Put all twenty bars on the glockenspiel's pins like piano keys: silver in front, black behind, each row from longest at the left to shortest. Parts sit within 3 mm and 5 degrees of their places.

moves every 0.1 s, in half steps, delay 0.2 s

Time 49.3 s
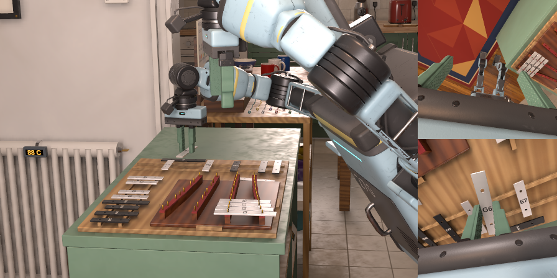C516 R484640721500600501409499541019e554603745 L503572555500600499486501599110e551553507

R551500384498556499500e483492494
R551500384498556499500e472492489
R551502384498556499500
R551500384498556499500
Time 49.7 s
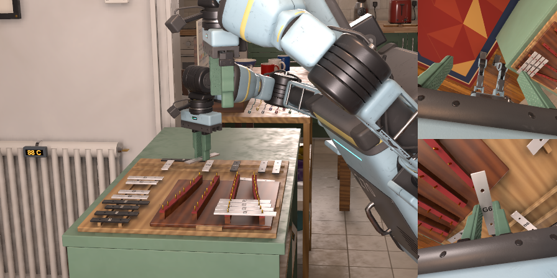C516 R495639696499600501434499575019e553602744 L504572555500600499486501599110e551553507

R551500383498556499500
R551500384498556499500e432486457
R550502386498556499500e428482446
R549504388498554499500e425482438
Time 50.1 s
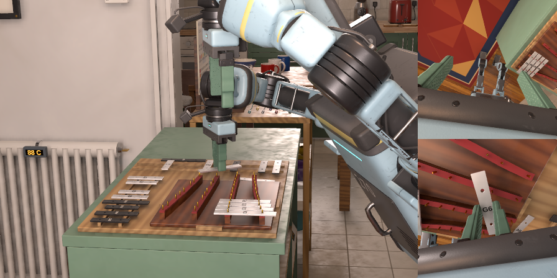C516 R504639674499600501466499594019e542601739 L504572555500600499486501599110e551553507

R545508395498550499500
R535518421498538499500
R524524449498524499500
R512520475498512499500
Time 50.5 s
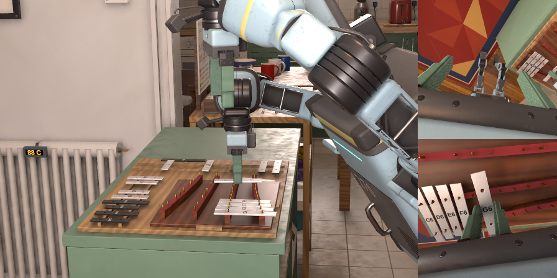C516 R515640650500600501506500600019e526598725 L504572555500600499486501599110e551553507

R504512491500504500500
hold
R501502498
hold
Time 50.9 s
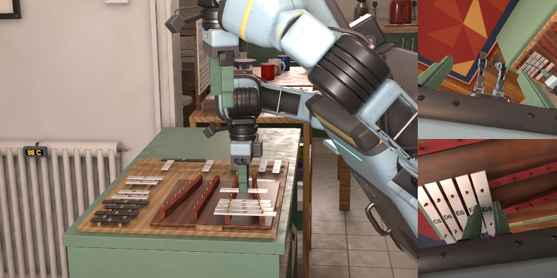C516 R518644644500600500517500598019e521599720 L504572555500600499486501599110e551553507

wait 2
R500502500
R501504498
R501506498
R500508500
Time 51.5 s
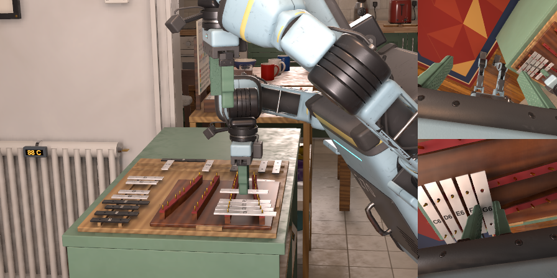C516 R518645643500600500517500598019e521599719 L504572555500600499486501599110e551553507

R500508500
R500508500
R500508500
R500506500
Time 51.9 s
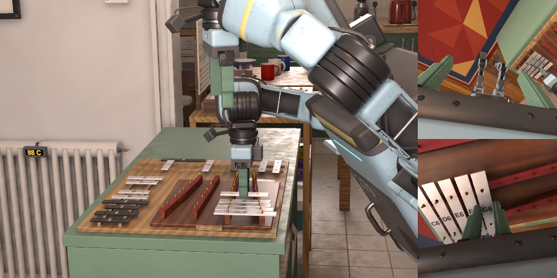C516 R518647643500600500517500598019e521600719 L504572555500600499486501599110e551553507

R500504500
hold
hold
R500500500500500500514
R500500500500500500511
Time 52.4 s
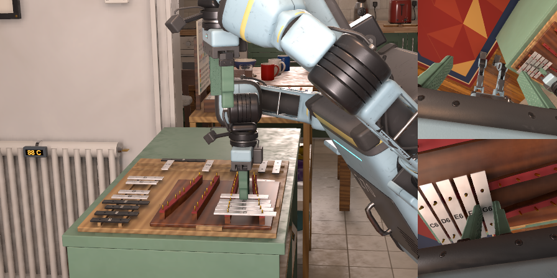C516 R518648643500600500517500598019e521600719 L504572555500600499486501599110e551553507

hold
hold
R500492500
R500476500
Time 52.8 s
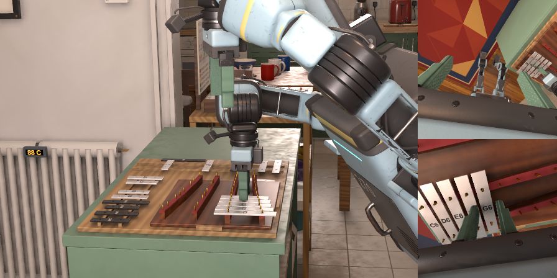C516 R518648643500600500517500598030e521600720 L504572555500600499486501599110e551553507

R498466508
R498466519500502500500
R496472545500506500500
R494482577500508500500
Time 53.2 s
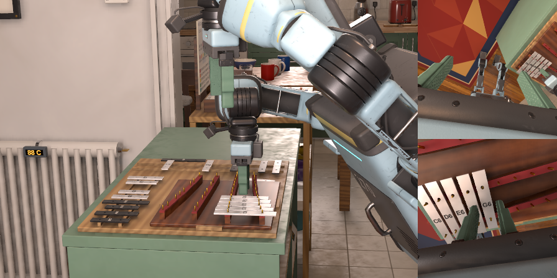C516 R518643644500600500517500598030e521598720 L504572555500600499486501599110e551553507

R498490601500510500500
R505496615500512500500
R514500620500512500500
R525500620501512498500
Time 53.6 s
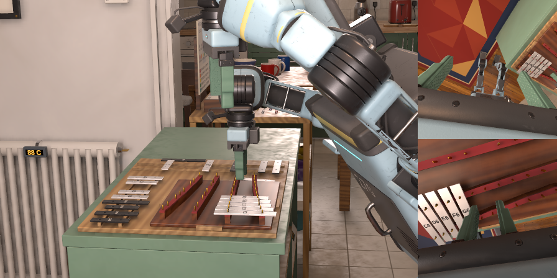C516 R517639656500600500522500598030e534599733 L503572555500600499486501599110e551553507

R532502615503512499500
R540504607502512501500
R538510589500510500500
R529518560501508498500e581514512
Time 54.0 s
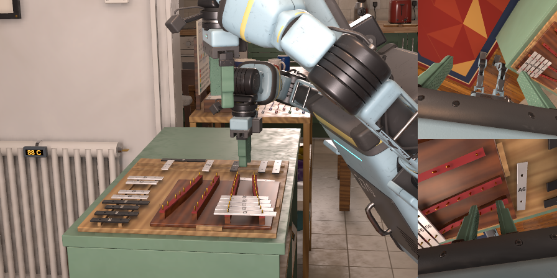C516 R521639682500600499531501595030e563602748 L504572555500600499486501599110e551553507

R517520535e544514505
R507514514
R501508503
hold
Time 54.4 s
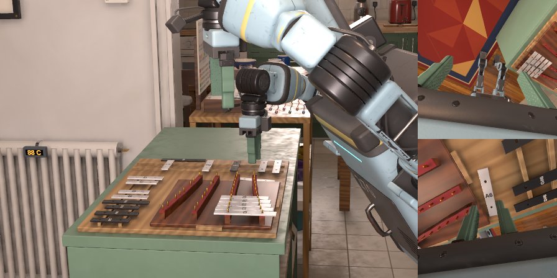C516 R529642700500600500537500593030e583605751 L504572555500600499486501599110e551553507

hold
hold
R495512502
R492524503
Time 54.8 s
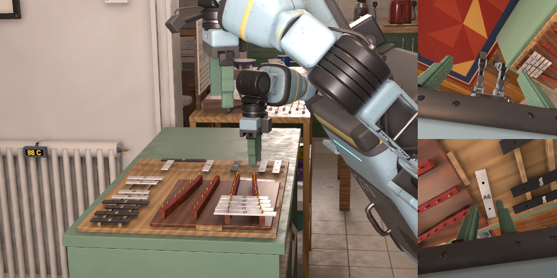C516 R529643700500600500537500593030e583605751 L504572555500600499486501599110e551553507

R493530501499502502500
R497530501
R500528500
R500528500
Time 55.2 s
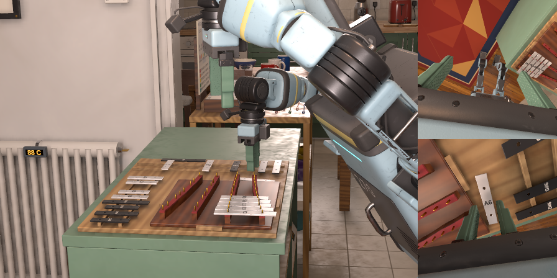C516 R527649700500600500538500592030e584605751 L503572555500600499486501599110e551553507

R500528500
R500528500
R500516500
hold
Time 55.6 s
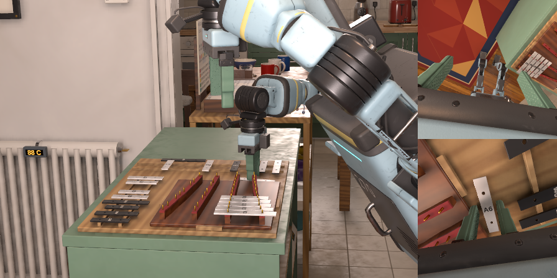C516 R527655701500600500538500592030e585605751 L504572555500600499486501599110e551553507

hold
R503502499
R503506499500498500500
hold
hold
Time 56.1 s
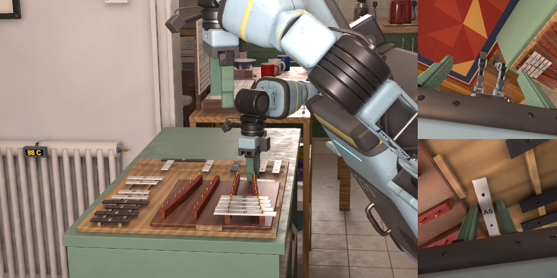C516 R528656700500600500538500592030e585605751 L504572555500600499486501599110e551553507

hold
R500504500501500498470
hold
hold
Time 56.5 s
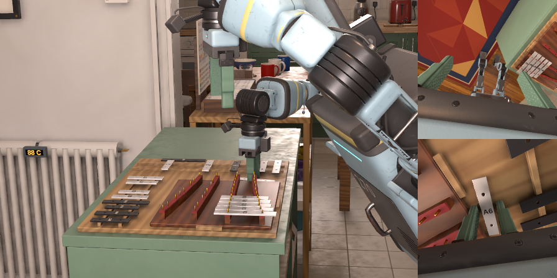C516 R528656700499600500537500593029e586605751 L504572555500600499486501599110e551553507

hold
R500490500
R500466500
R498450495
